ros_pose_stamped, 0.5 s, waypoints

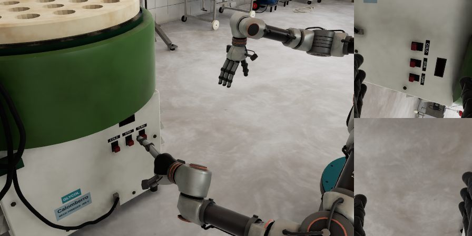R 670 23 473, 0 0 -100, 0 100 0, 126, tips 0 -75 145, 23 74 147, 0 74 147, -23 74 147. L 560 607 394, 95 -4 -31, 31 -1 95, 126, tips 0 76 145, 23 -74 147, 0 -74 146, -23 -74 146. Camera -82 1077 1020, 63 -59 -51, -68 -73 0
right_pose: {position: {x: 0.6697, y: 0.0232, z: 0.4729}, orientation: {x: 0.000, y: 1.000, z: 0.000, w: 0.000}}
right_gripper: {position: 0.1261}
right_thumb: {thumb_x: 0.0000, thumb_y: -0.0753, thumb_z: 0.1451}
right_index: {index_x: 0.0230, index_y: 0.0736, index_z: 0.1467}
right_middle: {middle_x: 0.0000, middle_y: 0.0736, middle_z: 0.1467}
right_ring: {ring_x: -0.0230, ring_y: 0.0736, ring_z: 0.1467}
left_pose: {position: {x: 0.5600, y: 0.6072, z: 0.3941}, orientation: {x: 0.584, y: 0.560, z: 0.408, w: 0.424}}
left_gripper: {position: 0.1261}
left_thumb: {thumb_x: 0.0000, thumb_y: 0.0755, thumb_z: 0.1449}
left_index: {index_x: 0.0230, index_y: -0.0741, index_z: 0.1466}
left_middle: {middle_x: 0.0000, middle_y: -0.0736, middle_z: 0.1464}
left_ring: {ring_x: -0.0230, ring_y: -0.0743, ring_z: 0.1464}

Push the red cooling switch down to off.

finished: true
